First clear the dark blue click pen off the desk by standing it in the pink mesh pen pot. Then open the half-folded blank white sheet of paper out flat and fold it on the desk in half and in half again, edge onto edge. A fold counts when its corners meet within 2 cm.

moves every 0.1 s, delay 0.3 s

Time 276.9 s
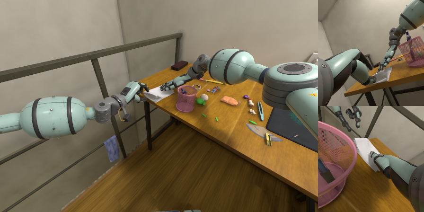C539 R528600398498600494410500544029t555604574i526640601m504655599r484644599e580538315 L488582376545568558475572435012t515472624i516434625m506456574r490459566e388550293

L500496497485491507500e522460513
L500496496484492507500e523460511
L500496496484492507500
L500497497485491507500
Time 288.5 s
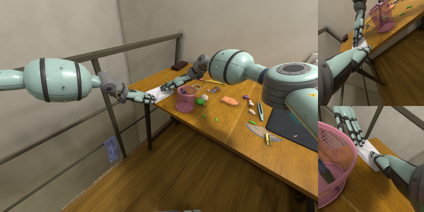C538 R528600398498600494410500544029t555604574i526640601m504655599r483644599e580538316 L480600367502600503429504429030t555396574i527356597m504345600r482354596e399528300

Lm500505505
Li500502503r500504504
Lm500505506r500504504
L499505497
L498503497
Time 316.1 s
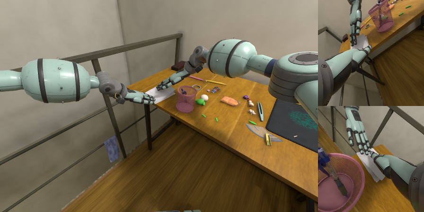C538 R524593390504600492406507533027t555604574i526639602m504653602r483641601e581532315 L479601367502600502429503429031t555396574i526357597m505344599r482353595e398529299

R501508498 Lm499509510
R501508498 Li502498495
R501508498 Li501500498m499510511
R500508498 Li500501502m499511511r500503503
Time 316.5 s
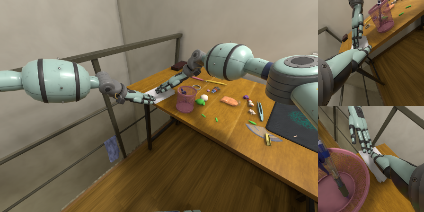C538 R523596390505600492406507532027t555604574i526639602m504653602r483641601e581534315 L479601367502600502429503429031t555396574i527356595m504344599r482354596e398529299

R500508498 Li499502504m500511512
R501509497 Li499502504m500511512
R501508497 Li499502503m500512512r501503503
Li499501502
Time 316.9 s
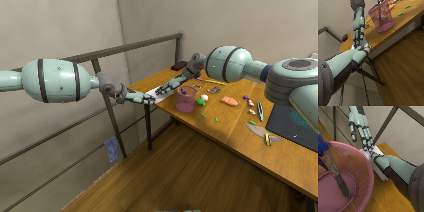C538 R523599390503600493406506532028t555604574i526639602m505655600r483643600e581536315 L479601367502600503429503429031t555396574i527356594m504345599r482355597e398529299

Lm501512512
R501507497 Lm501512513r501502503
Lm501513513
hold
hold
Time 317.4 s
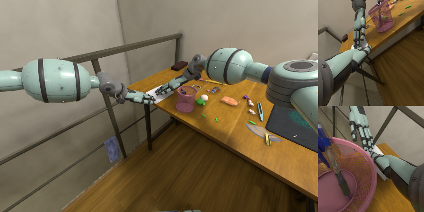C538 R523599390502600493405504532028t555604574i526640601m505655600r483643599e582536315 L479601367502600503429503429030t555396574i527356596m503345600r482356597e398529299

Lm501513513
Li500501501m501514513r501501502
hold
Lm502514514r501501501
Li500501501
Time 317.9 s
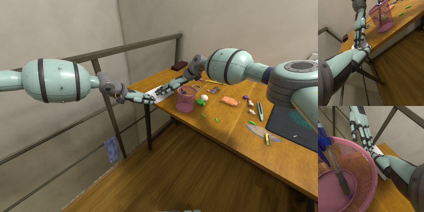C538 R523599390501600494405503532028t555604574i526640601m505655600r483643599e582536315 L479600367502600503429503429030t555396574i527356597m504346601r482356598e398529299

R500505498 Lm502514514r500502501
R500504498 Lr500502502
R500502497 Lm502514514r500502501
R501500497 Li499500501r500502500
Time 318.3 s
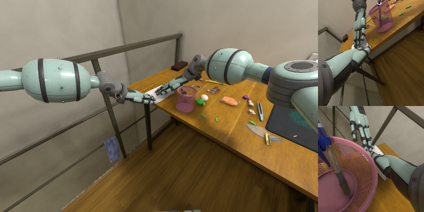C538 R523599390501600494405503532028t555604574i526640601m505655600r483643599e582536315 L479600367502600503429504429030t555396574i527357597m504346601r483356599e398529299

R501497498498500497500
R501495498 Lr499500497
R500493498 Li500501500m501515513r499498496
R500492498 Lr499500498
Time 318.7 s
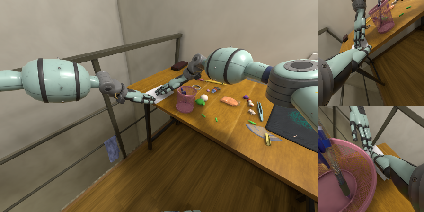C538 R523599390503600493405505532028t555604574i526639602m504655600r483643600e582536315 L479600367502600503429504429030t555396574i527356597m504346602r483357600e398529299

R500490498r500499501 Li500500499r500500501
R501488499 Li500499497m501515514
R501489499 Li500500499r500500502
R501494499 Li500500498
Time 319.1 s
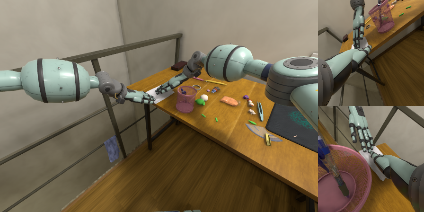C539 R523596390504600491406507532027t555604574i526639602m504653602r483641601e581534315 L479600367502600503429504429029t555396574i526358599m504346601r482356596e398529299

R501498498 Li501500498r500499500
Li501500497m501515515
L500500499500500500500i501499496
Li501497492m501516515
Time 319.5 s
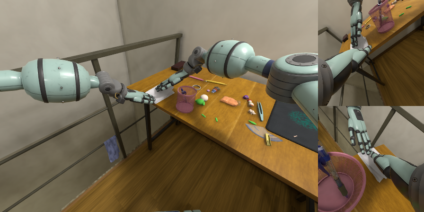C538 R524593390504600491406507532027t555604574i526639602m504653602r483641602e581533315 L479600367502600503429504429029t555396574i526358599m505346601r482356598e398529299

Li500498497
Li500498500m500509507
Li499501504m500507506
L499505496m499506505
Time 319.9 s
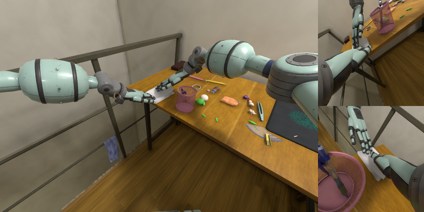C539 R524593390505600491406507532027t555604574i526639602m504653602r483641602e581533314 L479599367505600505429507430027t555396574i527356593m506352608r482355597e397529298

R499500497 L498509495495500504500m499505504
L497514493493500506500m499504504
R503494500500502500500 L498514494493500506500m499505505
R507487505500505501500 Lm500507508
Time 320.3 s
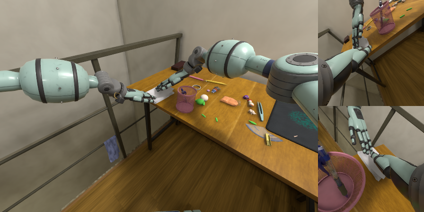C539 R524593390504600491406507532027t555604574i526639602m504653602r483641602e581533315 L479600367504600504429506430028t555396574i527356596m505351607r482355597e397529298

R512481510501508502500
R514481512501510502500 Lm501510511r500501501
R513484511501509502500 Lm501511512
R509490507500506501500 Li501501502m501512513r500502502
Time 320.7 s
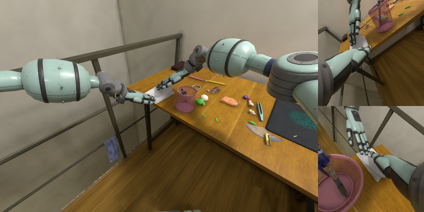C538 R525589392503600491407506536027t555604574i526639602m504653602r483641602e582531314 L479601366502600502429503430031t555396574i526356596m504344599r482354596e398529299

R505495502500503500500
Li500502502m501513513
R501500498 Li500502502m501513514r500502502
Lm501514514
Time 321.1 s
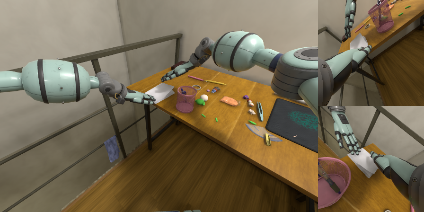C538 R530583397500600492411504546027t555604574i526639602m504653602r483641602e582529314 L479601366502600502429503430031t555396574i527355596m504344599r482354596e398529299

Lr500502502
Lm501514514
Lm501515514
hold
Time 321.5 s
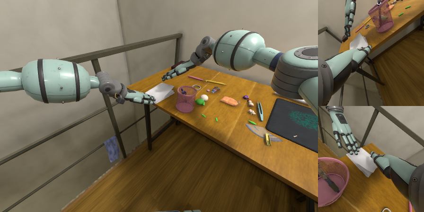C538 R530583397500600492412504547027t555604574i526639602m504653602r483641602e582529314 L479601367502600502429503430031t555396574i527356597m504345600r483355597e398529299

Lm502515514
R499501498 Lm502515515
hold
Lm502516515
R501500498
Li500501500m502517516r499501502
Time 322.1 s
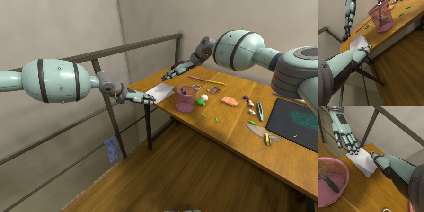C538 R529583397500600492412504546027t555604574i526639602m504653602r483641602e581529314 L479601367502600502429503430030t555396574i527357597m504345600r483356597e398529299

hold
hold
Lm502517516r500501501
L498510496i500501501
